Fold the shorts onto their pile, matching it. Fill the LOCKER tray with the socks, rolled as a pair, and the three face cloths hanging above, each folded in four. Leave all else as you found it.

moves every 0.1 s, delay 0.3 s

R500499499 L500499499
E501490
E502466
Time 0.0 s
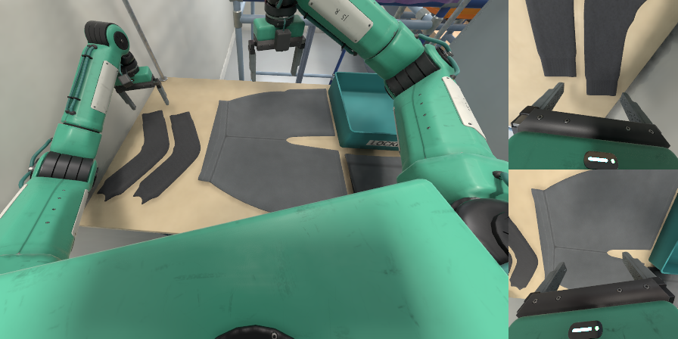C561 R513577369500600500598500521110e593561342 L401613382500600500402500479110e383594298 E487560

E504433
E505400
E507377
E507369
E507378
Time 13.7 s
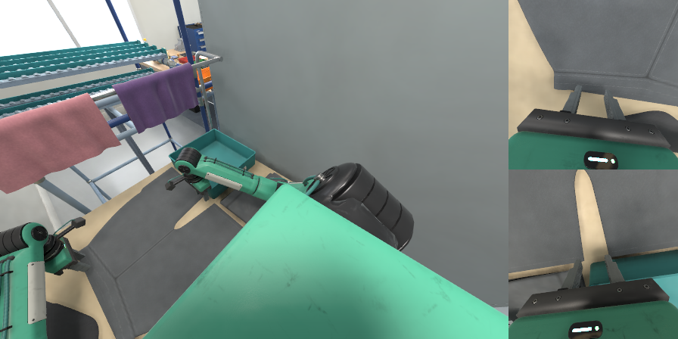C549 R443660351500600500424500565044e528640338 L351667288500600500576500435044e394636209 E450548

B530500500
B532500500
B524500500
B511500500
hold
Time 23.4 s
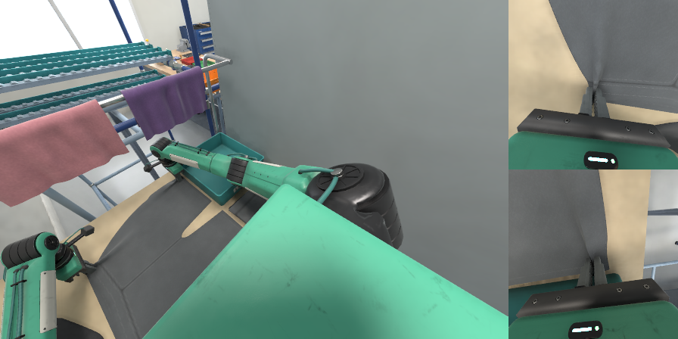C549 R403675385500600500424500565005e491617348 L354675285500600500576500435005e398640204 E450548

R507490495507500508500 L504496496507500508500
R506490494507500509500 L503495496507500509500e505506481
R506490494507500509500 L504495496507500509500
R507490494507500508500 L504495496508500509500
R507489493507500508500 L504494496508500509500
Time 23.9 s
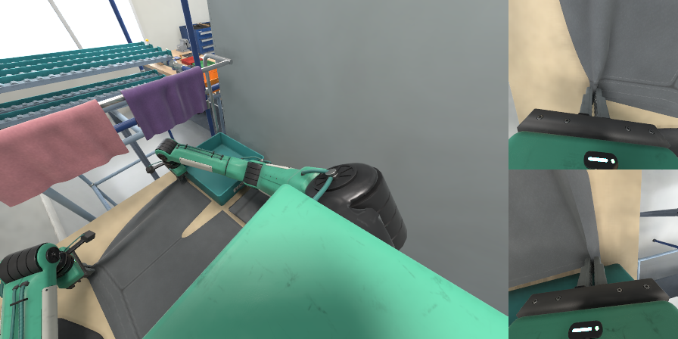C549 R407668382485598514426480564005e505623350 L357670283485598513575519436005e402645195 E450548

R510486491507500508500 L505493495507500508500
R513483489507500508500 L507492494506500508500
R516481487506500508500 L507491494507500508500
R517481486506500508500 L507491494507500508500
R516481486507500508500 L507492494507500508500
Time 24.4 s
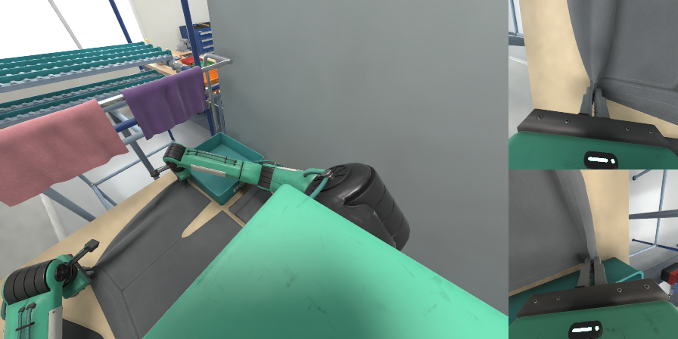C549 R411662379470592526430460560005e518628350 L359667281470592526570540440005e407648185 E450548

R515482487507500508500 L507492493507500508500
R515481487507500508500 L507491493507500508500
R516481486506500508500 L507491493506500508500e508501482
R518482485504500505500 L506491494504500506500
R518482484503500503500 L506492495503500504500
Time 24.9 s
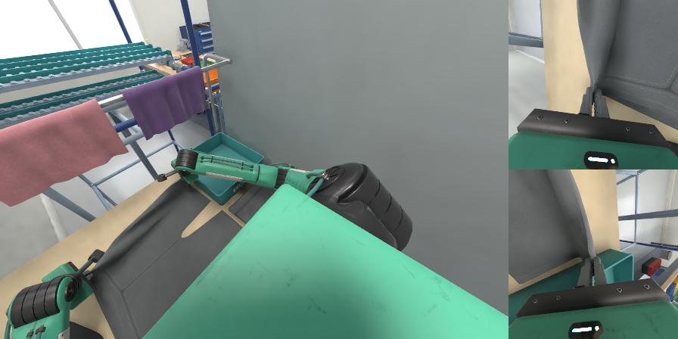C549 R419652372457582537438443554005e532631350 L362663278457582537563557447005e413650175 E450548

R518482484502500502500 L505493495502500503500
R518482484502500502500 L506493495502500502500
R519482484502500502500 L506492495502500502500
R520483484502500502500 L506492495502500503500
R520482484502500502500 L505493495502500503500
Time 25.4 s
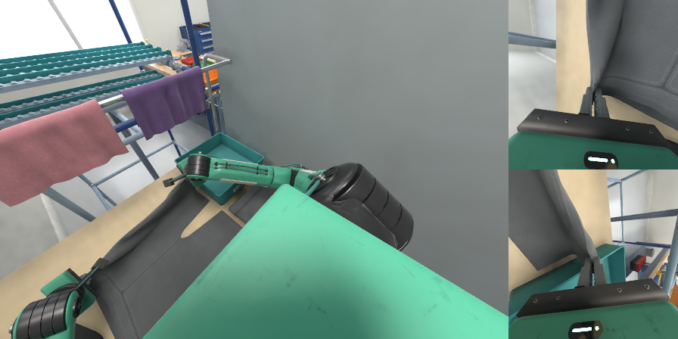C549 R428642364450575543443434549005e543631349 L365659275450575543557566451005e416651168 E450548

R517483485502500502500 L505493495502500502500
R511489491
hold
hold
hold
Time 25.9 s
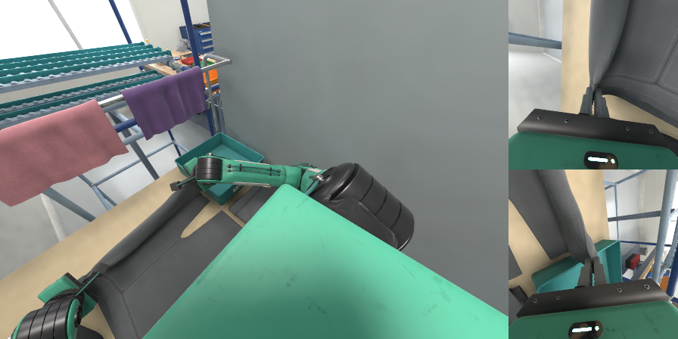C549 R438633356447571546446430546005e551629349 L368655273447571546554570453005e418651164 E450548

R501499499500500501500 L501498499
hold
L501499499
R500499499
hold
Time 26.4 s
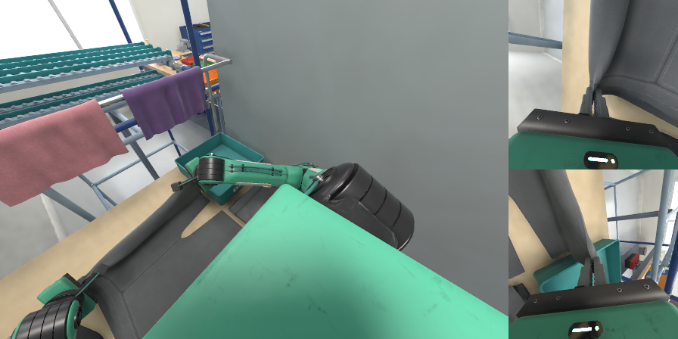C549 R439632355447571546446430546005e552629349 L368655273447571546554570454005e418651164 E450548

hold
hold
hold
hold
Re498505495
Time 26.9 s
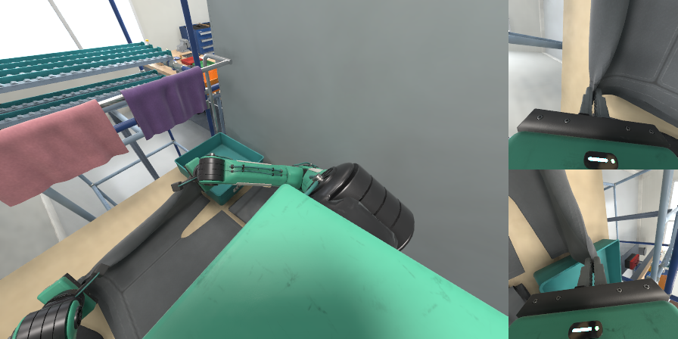C549 R439632355446571546446429546005e551629349 L368655273447571546554570454005e418651164 E450548

Re495516484
Re492524475
Re490527470
Re489526468
Re488524468
Re491515479
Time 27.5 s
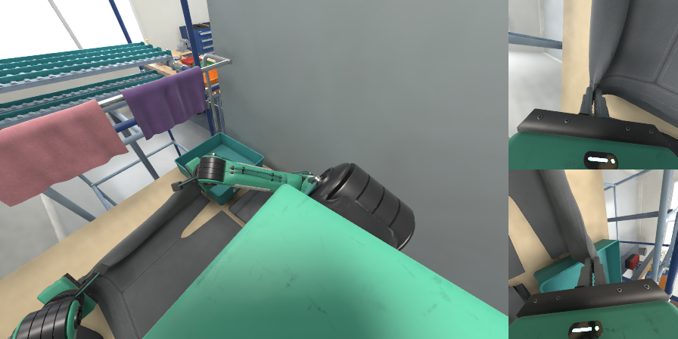C549 R439632355446571546446430546005e550635343 L368655273447571546554570454005e418651164 E450548

hold
hold
hold
hold
hold
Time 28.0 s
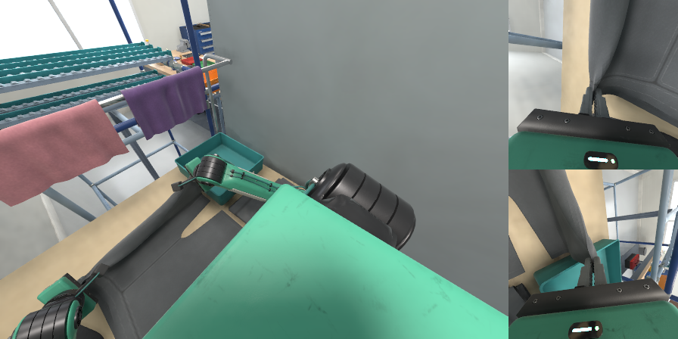C549 R439632355446571546446429546005e546644331 L368655273447571546554570454005e418651164 E450548

hold
B495500500
B482500500
L502498498501500501500 B466500500
B454500500
B446500500
B445500500
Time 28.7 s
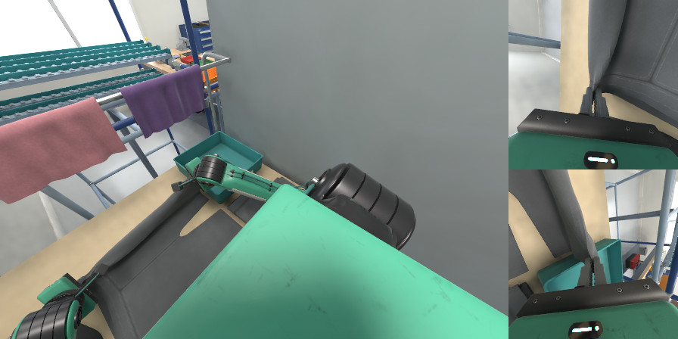C549 R440633354447571546446430547005e546644331 L369656272447572545554570453005e419651164 E450548

B449500501
B459500501
B472500500
hold
hold
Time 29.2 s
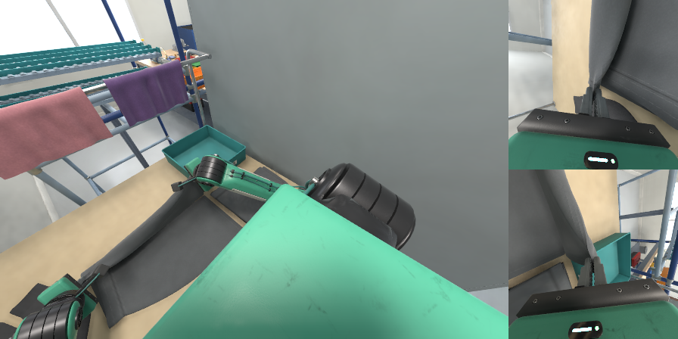C549 R438632355446571546446429546005e543644334 L368655273446571546553571454005e416651166 E450548

hold
hold
hold
hold
hold
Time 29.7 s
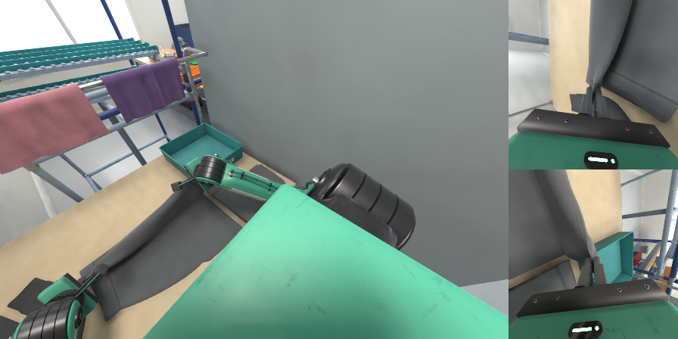C549 R439633355447571546446430546005e546644331 L368656273447571546554570454005e419651164 E450548

hold
hold
hold
hold
hold
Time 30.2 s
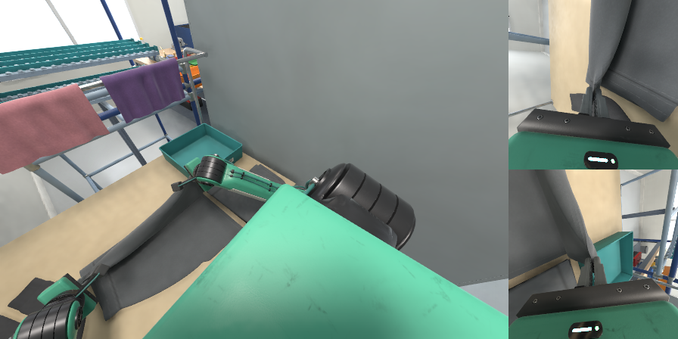C549 R439632355446571546446429546005e546644331 L368655273446571546554571454005e419651164 E450548

hold
E502500
E518505
E547513
E581523
E610531
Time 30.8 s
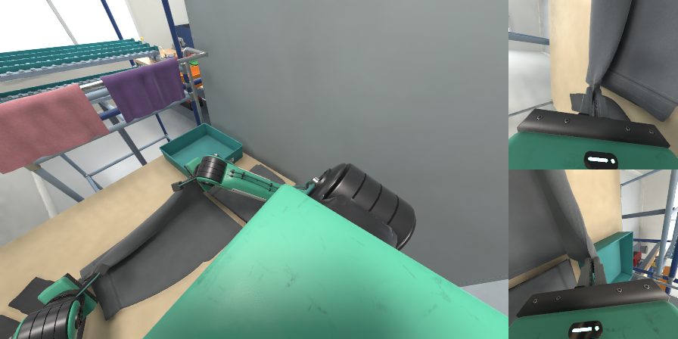C549 R439632355447571546447429546005e546644331 L368655274447571546553571454005e418651164 E450548

E627536
E629536
E615532
E586524
E550514
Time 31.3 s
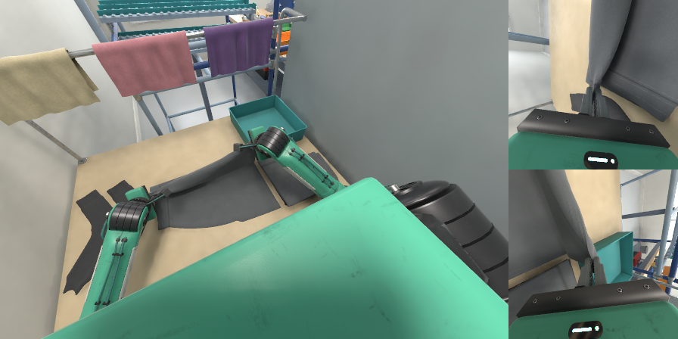C557 R506630369475571566475429566005e589642297 L405652331475571566525571434005e397648211 E479556

hold
hold
hold
hold
hold
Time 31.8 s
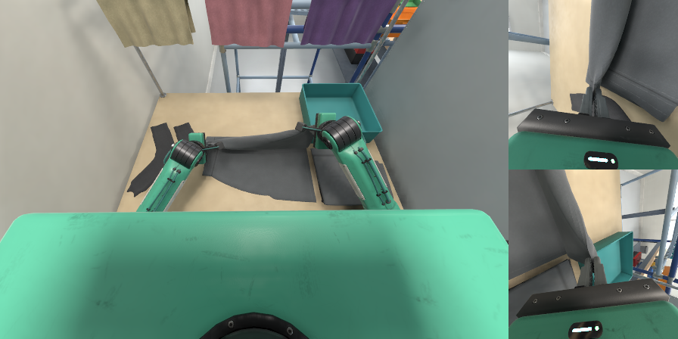C563 R555628358500571571500429571005e607640262 L447650359500571571500571429005e397647250 E500562

hold
R500506489501500500500 L500502495501500500500
R500514479502500500500 L500505491502500500500
R500516474 L500506489
R500516475502500500500 L499507489502500500500
R500518476502500500500 L499507490502500500500
R500518476 L500507490502500500500
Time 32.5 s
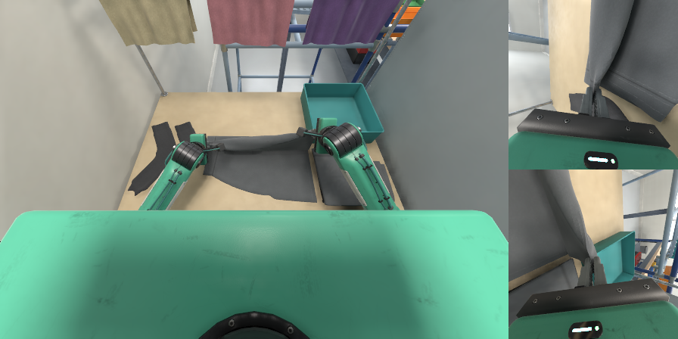C563 R556630355501570571501429570005e608640255 L448651358501570571499571430005e397647248 E500562

R500517476502500500500 L500506490502500500500
R500517476 L500507489502500500500
R500519475502500500500 L499506490502500500500
R500520475502500499500 L499506491502500500500e496498489
R500521475502500499500 L499506492502500500500e496498490
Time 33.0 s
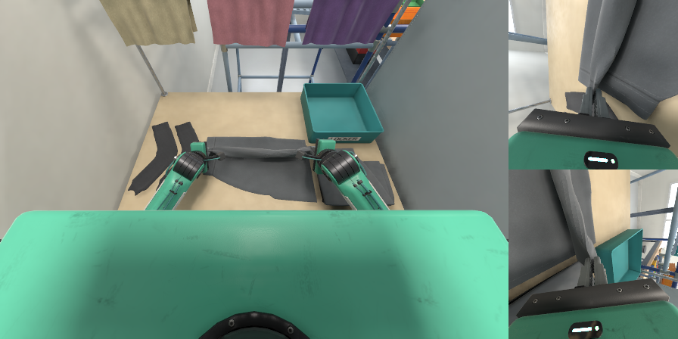C563 R556640341501568574501426568005e612640237 L448656353501568574499574432005e396647240 E500562

R500521474 L500507492502500500500e498499489
R499520474502500500500 L500507492
R499520475 L500506491502500500500
R500520475502500500500e497491466 L499507491503500500500
R500519476502501500500 L499508492
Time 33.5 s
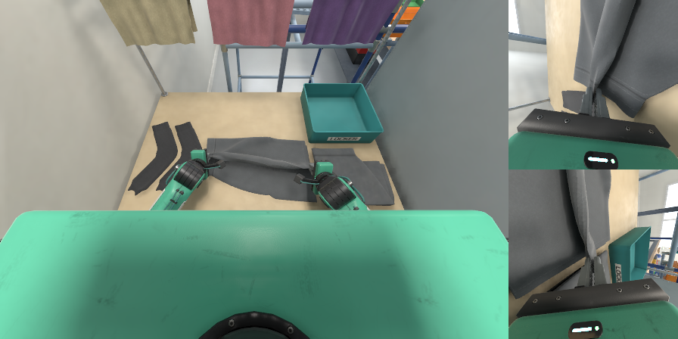C563 R556652328501566575500425566005e615637219 L448660348501565576499576435005e394646234 E500562

R500518477503501500500 L499508492502500500500
R500517479 L500508492502500500500
R500511486501500500500 L500505495502499500500
R500504494
hold
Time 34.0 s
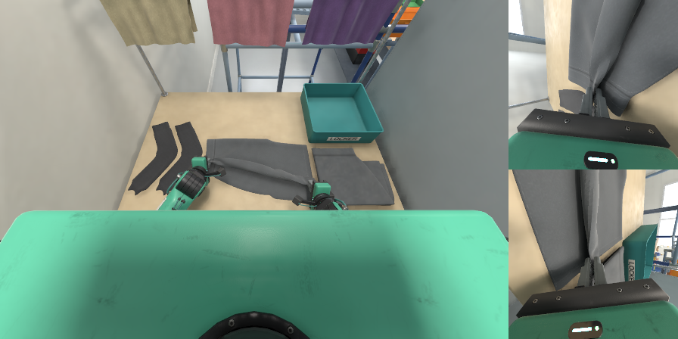C563 R555661317501563578501422563005e613632201 L448664345501563578499578437005e394646227 E500562

hold
hold
hold
hold
R501495499500500500525 L499496498500500500525
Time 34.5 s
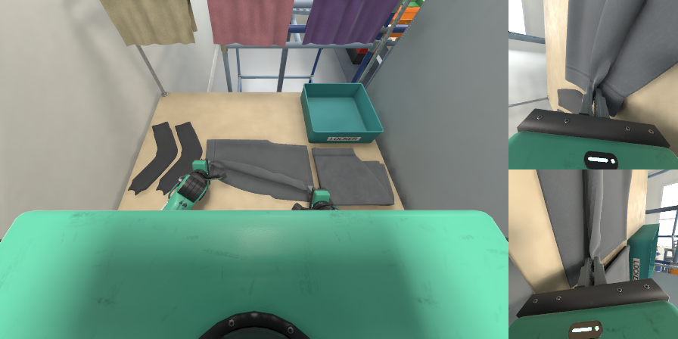C563 R555666312501562579501421562005e612630197 L448666343501562579500579438005e395646225 E500562

R501492498 L499493498
hold
hold
hold
hold
L500499498
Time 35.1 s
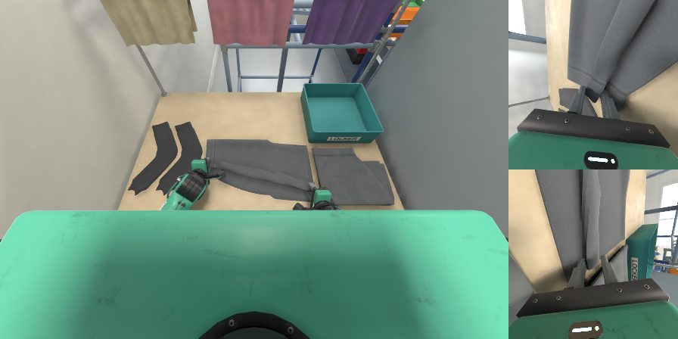C563 R555664312501562579501421562030e613630197 L447664343501562579499579438030e394646225 E500562

hold
L500499499
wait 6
R499497493 L500496493
R499493487 L500493487e495496492
R500491484 L499491484
R500491485 L499491485
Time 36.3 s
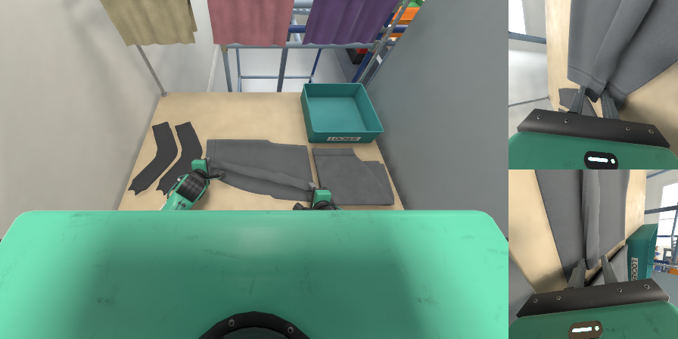C563 R555664312501562579501421562030e613630197 L448664343501562579500579438030e394646225 E500562

R500490488498500500500 L500489487499500500500
R499488490496500500500 L500487488498500500500
R500488492495500500500 L500487490497500500500
R500491495 L499488491497500501500
L499492494e496499503
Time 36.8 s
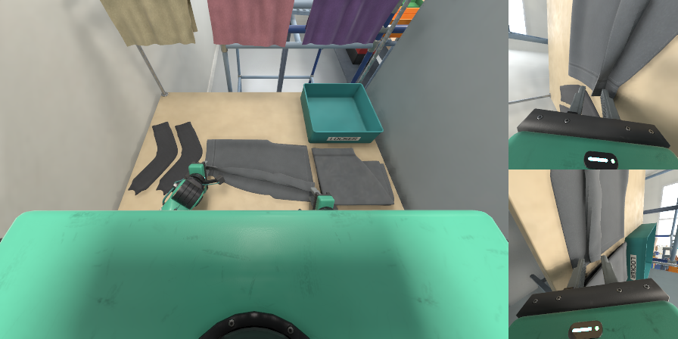C563 R555661306501562578501422562030e614626192 L448660337501562579500579438030e393644220 E500562

R500499499 L500497497
hold
hold
hold
L499497505496500499470
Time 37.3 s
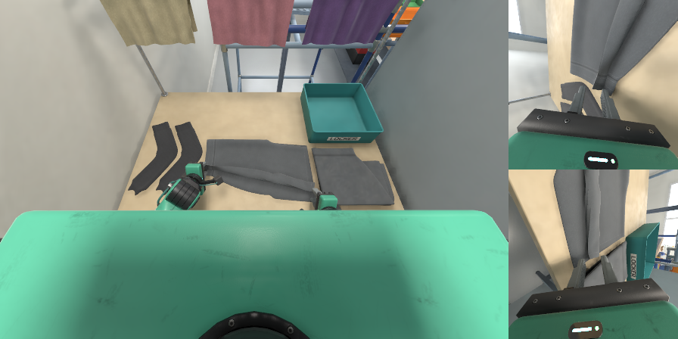C563 R555656303501566575501425566030e616625192 L447655332501565576499576435030e391643220 E500562

R499500499499500499500 L498496510492500499500
L498496512491500500500
R500499500500500500500 L498496512491500500500
L499498512493500499500
L499503512495501498500
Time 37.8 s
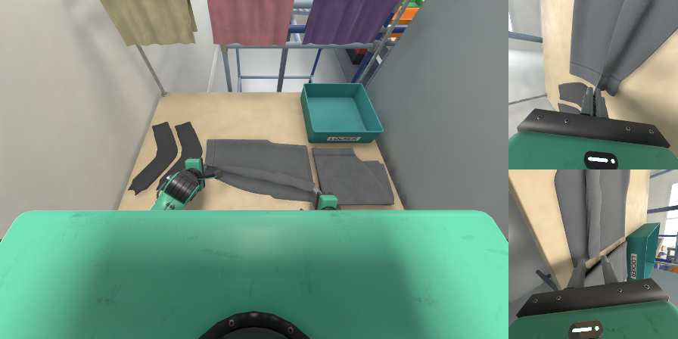C563 R555656303501567574501426567030e616626193 L447654335501570571499571430000e392644225 E500562

L499505512495501498500
L500505512495501498500e500500517
L500505513496501498500e500499517
L500506512496501498500e501500514
L501510506497501497500e501500505
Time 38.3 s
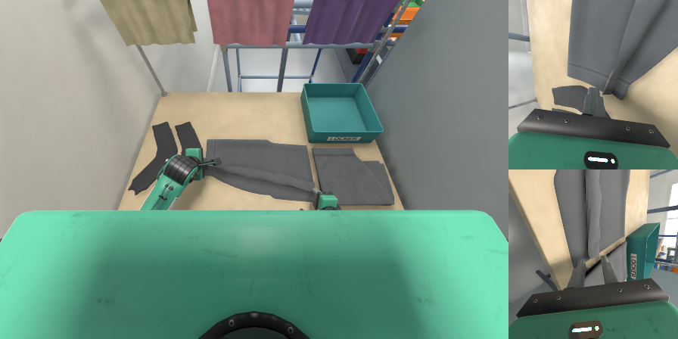C563 R555656303501567575501425567030e616626193 L447655342503578562500562422000e394646237 E500562

L502515501498501497500e500500496
L501518497499501497500e499500491
L503517496499501496500e499500490
L507510493500501496500
L511503489500501496500
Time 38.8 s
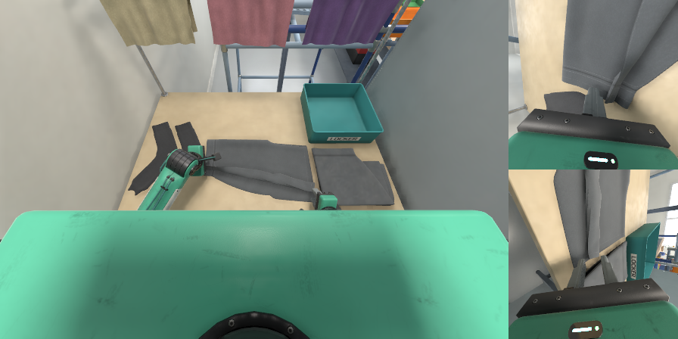C563 R555656303501567575501425567030e616626192 L447662346508582557501557418000e394646242 E500562

L513500487500501496500
L513499486500502496500
L513499486501502495500
L514500486501501495500
L516500489500501496500
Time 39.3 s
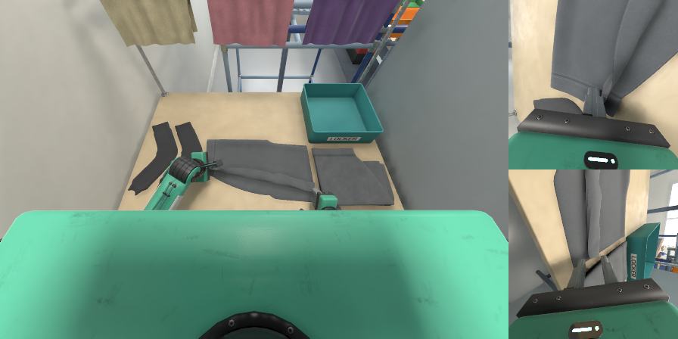C563 R555656303501567575501425567030e616626193 L452666341515581556504556418000e395647236 E500562

L519499492500501496500e506503497
L520499493500502495500
L520499493500502495500
L520499493500501496500
L520499492500501496500
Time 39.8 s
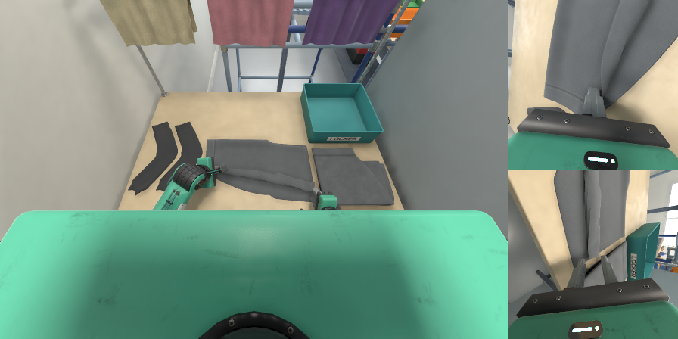C563 R555656303501567575501425567030e616626193 L461665336524579556507557418000e398648231 E500562

L520499492500502496500
L519499493501502496500
L519499494501501497500
L518500494e512504500
L518499495e512504501
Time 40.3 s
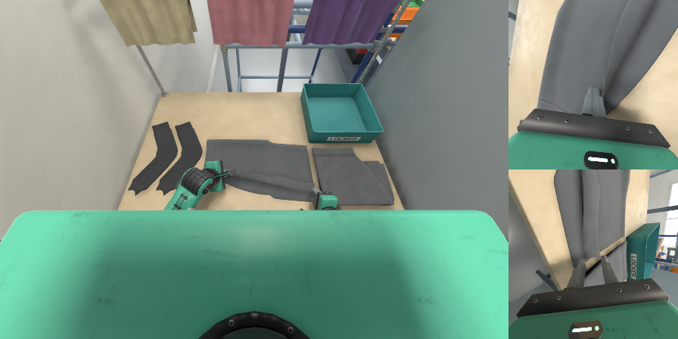C563 R555656303501567575501425567030e616626193 L472665332531577555509556417000e403649229 E500562

L518499495e514503501
L518499495
L518499495
L517499495
L518500495
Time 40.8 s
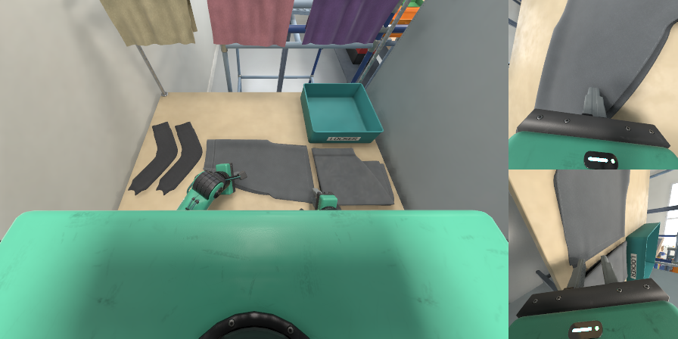C563 R555656303501567575501425567030e616626193 L482665329533576556509556418000e410651228 E500562

L518500495
L516500495e512502501
L510499497
L503499499
hold
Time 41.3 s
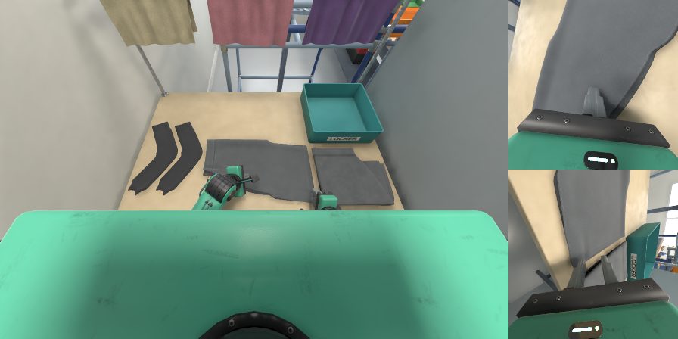C563 R555656303501567575501425567030e616626193 L492665327533576556509556418000e419653227 E500562

hold
hold
R499495499e500495500 L499495499e500495500
R499488499e500488500 L499487499e500488500
R499480499e500482500 L500480499e501482501
R500474499e501480501 L500475499e502480502
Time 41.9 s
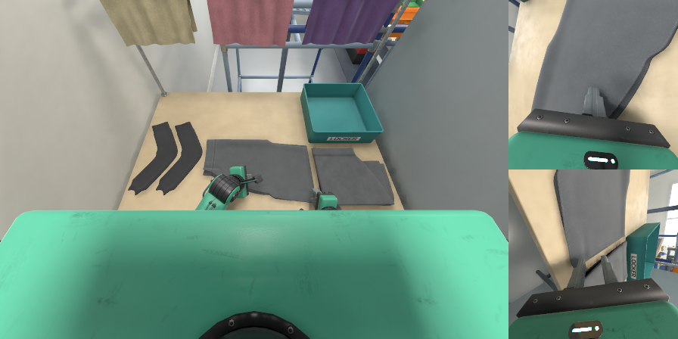C563 R555656303501567575501425567030e616626193 L493665327533576556509556418000e420653227 E500562

R500474500e501480501 L499475499e502480502
R499477500e500480501 L499477500e501480501
R499479499e500480500 L499479500e501480501
R499480499e500479499 L499480499e500480500
R499480499e500479499 L500480499e500480500
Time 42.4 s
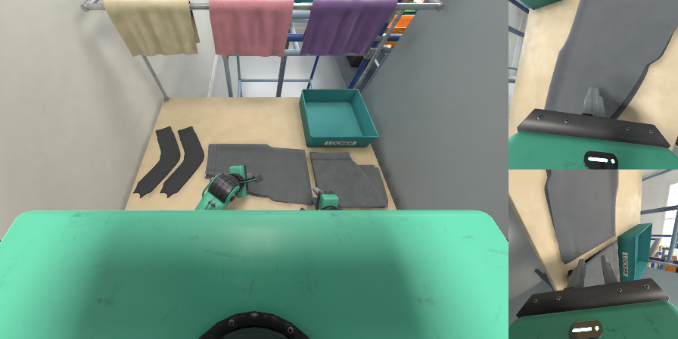C563 R555654303501567575501425567030e616627193 L493663327533576556509556418000e421655228 E500562

R499482499e499479499 L500482499e499479500
R499488499e499480498 L499487499e498480499
hold
R500498499
hold
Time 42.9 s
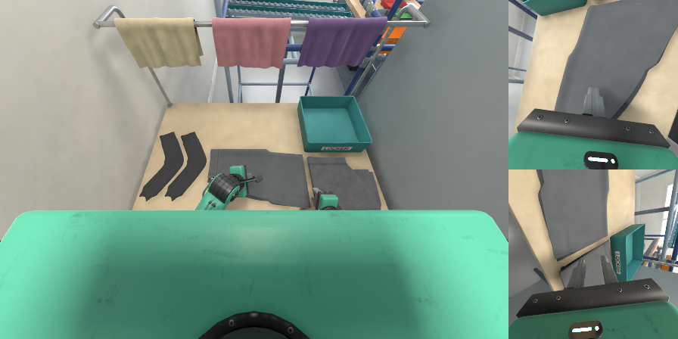C563 R555655303501567575501425567030e616627193 L493664327533576556509556418000e421655228 E500562

hold
hold
Re504499504
R499499500e516496516
Re526492527
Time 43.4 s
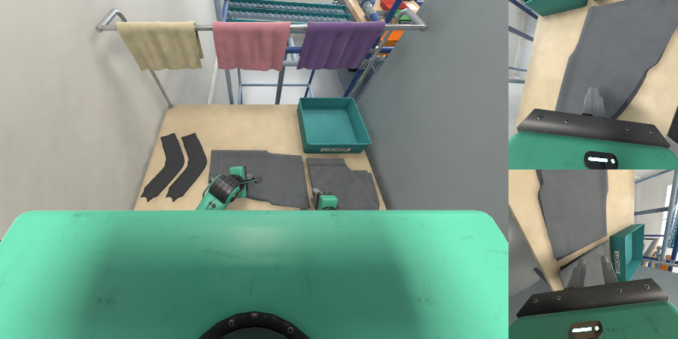C563 R555656303501567575501425567030e616625193 L493665327533576556509556418000e420653227 E500562

Re530490532
Re528489534
R499499499e526489534
Re523489534
Re520489533
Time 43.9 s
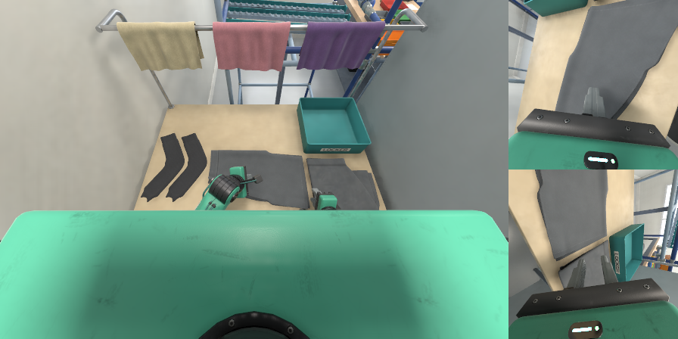C563 R555657303501567575501425566030e625623202 L493665327533576556509556418000e420653227 E500562

Re518488533
Re516488532
Re513489531
R500500499
hold
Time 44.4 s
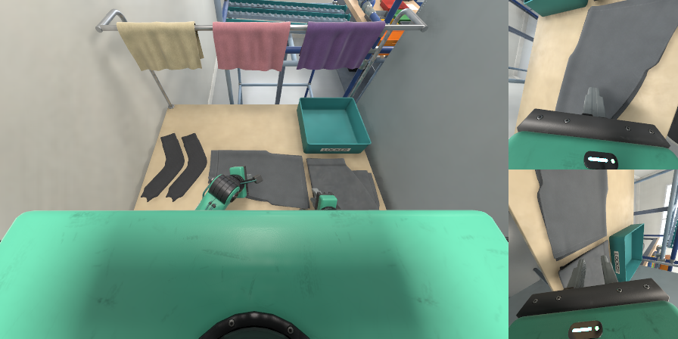C563 R555656303501566575501425566030e637617220 L493665327533576556509556418000e420653227 E500562

hold
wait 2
R496501504498501501534 L503501505499506503540
R492503509495501501500 L506503511499513506540
R490504512494501501500 L506504515498515508540
R490504512494500500500 L506504515498515508540
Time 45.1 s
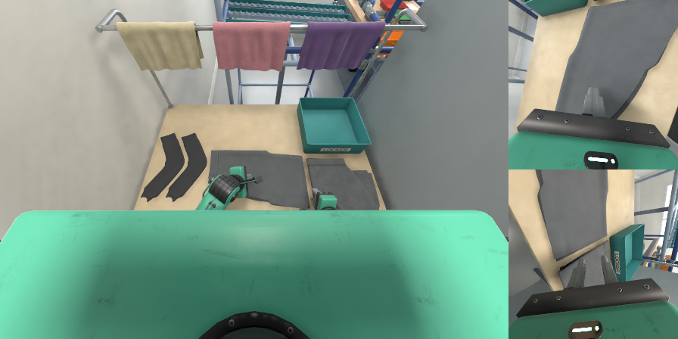C563 R555657303501567575501425567030e637617221 L493665327533576556509556418000e420653227 E500562

R491503511494500500500 L507504514498516507523
R491503510494501501500 L506504512498516507500e493495539
R491503510494501501500 L505503513498515508500
R490503511494501501500 L506503513498515508500
R490503509495502501500 L507503513497515507500
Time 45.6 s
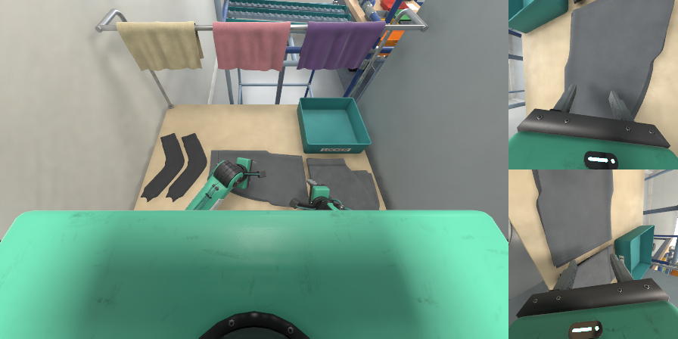C563 R551659308501573568502432573064e631625227 L497668333535582545483553417064e418653245 E500562

R491504506495503502500 L506504513497515507500
R491503504495505503500 L506503513498515507500
R490503503495506503500 L506503513498515507500
R490503503495505503500 L506503513498516508500
R490503503495505503500 L505503513498516508500
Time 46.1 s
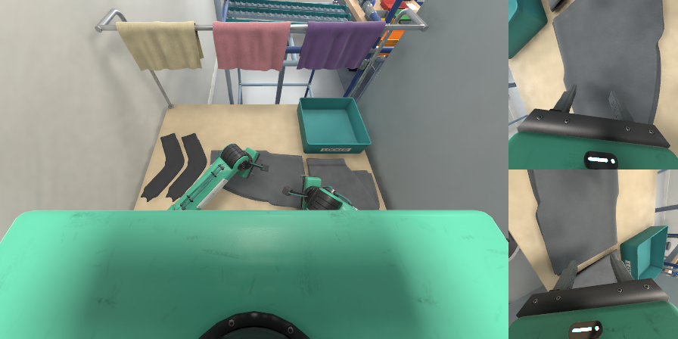C563 R546661314501581559507441581064e623632234 L501670341534589530450544426064e417650264 E500562

R490503502495506503500 L506503513498515507500
R490503502495506502500 L506503513498515507500
R490502502495505502500 L505503513498515507500
R490502503495505503500 L504503514498515508500
R491503502495505503500 L505503514498515508500e510483528
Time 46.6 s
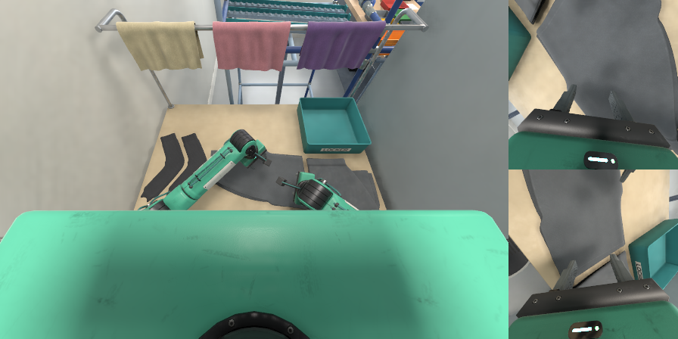C563 R541663316502586552518449584064e614639238 L504673348528594519427534441064e421644280 E500562

R491503502496505503500 L505503514498515507500
R490503502496506503500 L505503514498515507500
R490502502495506503500 L505502513498515507500
R490502502495505503500 L505502514499515508500
R489503502495505503500 L504503514499515508500
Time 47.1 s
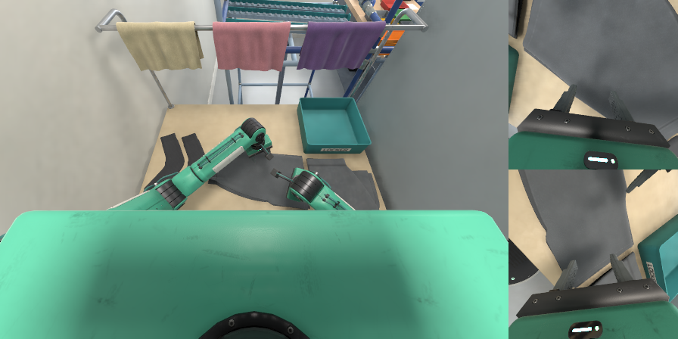C563 R536666318502591542530459586064e605644241 L508675357517598508408519466064e427636295 E500562

R490503502495505502500 L504502515498515508500
R490502502495505502500 L504502513498514507500
R494501501497503502500 L502500508499509504500
hold
R499499498
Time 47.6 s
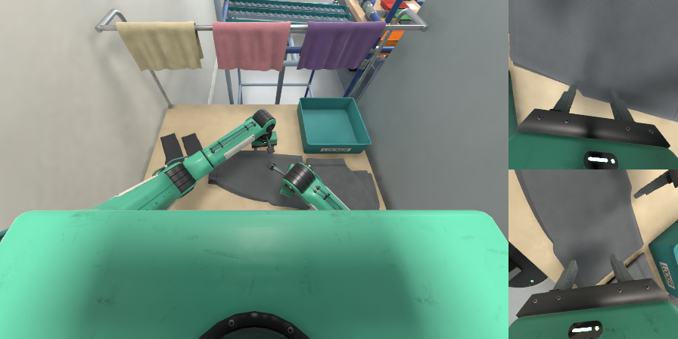C563 R531667320501594533541469586064e596648244 L511677365503600501400503493064e436627306 E500562

hold
hold
R499500501 L499500500
R497500502 L497500501 B499498499
R495499502 L495499502 B498497498
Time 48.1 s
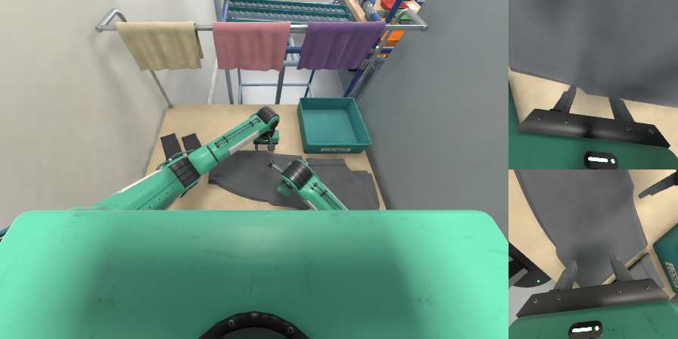C563 R529668320500595531543472586064e594648245 L511678367500600500400500501064e439625309 E500562

R495498502 L494498502 B497496498
R494499503 L493498503 B496495498
R492499504 L491499504500499500500 B495494498
R491499505 L490499505 B494493498
R489499506500499500500 L488499505500499500500 B493492497
